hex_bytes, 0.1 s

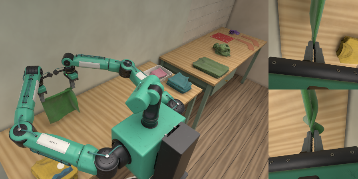R -374 849 1070, 0 100 0, -70 0 71, 6. L -525 850 919, 0 100 0, 70 0 -71, 4. Base. Camera 1946, 4 62 78, 100 -6 0

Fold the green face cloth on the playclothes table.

806803803800800800F727FA7FD804800800800FFF80166A801
